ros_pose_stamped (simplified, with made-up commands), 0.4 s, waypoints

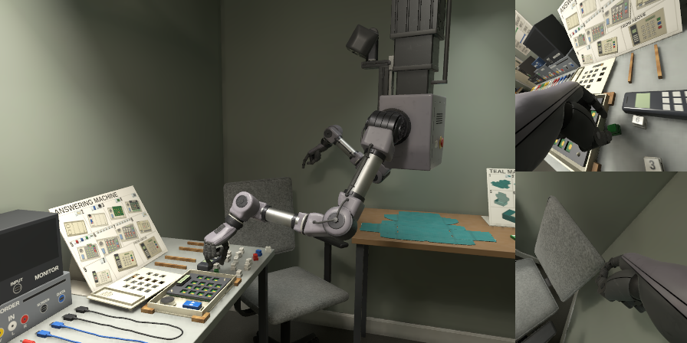R 592 -425 258, 0 0 -100, 100 0 0, 0, tips 33 78 94, 26 110 121, 5 40 64, -11 37 59, -27 36 54. L 501 534 51, 0 1 -100, -60 -80 -1, 12, tips 15 -27 125, 22 -65 126, 5 -43 74, -11 -40 66, -27 -37 59. Base. Camera -322 1513 543, 55 -82 -14, -83 -55 -1
right_pose: {position: {x: 0.5923, y: -0.4249, z: 0.2577}, orientation: {x: 0.707, y: 0.707, z: 0.001, w: 0.000}}
right_gripper: {position: 0.0000}
right_thumb: {thumb_x: 0.0327, thumb_y: 0.0778, thumb_z: 0.0943}
right_index: {index_x: 0.0264, index_y: 0.1100, index_z: 0.1212}
right_middle: {middle_x: 0.0050, middle_y: 0.0400, middle_z: 0.0638}
right_ring: {ring_x: -0.0112, ring_y: 0.0373, ring_z: 0.0591}
right_little: {little_x: -0.0268, little_y: 0.0361, little_z: 0.0541}
left_pose: {position: {x: 0.5012, y: 0.5344, z: 0.0514}, orientation: {x: -0.949, y: 0.316, z: 0.000, w: 0.003}}
left_gripper: {position: 0.0121}
left_thumb: {thumb_x: 0.0146, thumb_y: -0.0274, thumb_z: 0.1246}
left_index: {index_x: 0.0221, index_y: -0.0654, index_z: 0.1259}
left_middle: {middle_x: 0.0050, middle_y: -0.0435, middle_z: 0.0742}
left_ring: {ring_x: -0.0113, ring_y: -0.0403, ring_z: 0.0658}
left_little: {little_x: -0.0270, little_y: -0.0374, little_z: 0.0594}
base: {forward: 0.0000, left: 0.0000, turn_left: 0.000}

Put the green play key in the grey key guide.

right_pose: {position: {x: 0.5925, y: -0.4250, z: 0.2577}, orientation: {x: 0.707, y: 0.707, z: 0.001, w: 0.000}}
right_thumb: {thumb_x: 0.0326, thumb_y: 0.0778, thumb_z: 0.0943}
right_index: {index_x: 0.0267, index_y: 0.1100, index_z: 0.1212}
right_middle: {middle_x: 0.0050, middle_y: 0.0400, middle_z: 0.0637}
right_ring: {ring_x: -0.0110, ring_y: 0.0374, ring_z: 0.0590}
right_little: {little_x: -0.0266, little_y: 0.0362, little_z: 0.0540}
left_pose: {position: {x: 0.5024, y: 0.5356, z: 0.0262}, orientation: {x: -0.957, y: 0.291, z: 0.000, w: -0.002}}
left_gripper: {position: 0.0117}
left_thumb: {thumb_x: 0.0147, thumb_y: -0.0273, thumb_z: 0.1246}
left_index: {index_x: 0.0219, index_y: -0.0654, index_z: 0.1258}
left_middle: {middle_x: 0.0050, middle_y: -0.0435, middle_z: 0.0737}
left_ring: {ring_x: -0.0115, ring_y: -0.0406, ring_z: 0.0651}
left_little: {little_x: -0.0273, little_y: -0.0373, little_z: 0.0590}
base: {forward: 0.0000, left: 0.0001, turn_left: 0.000}
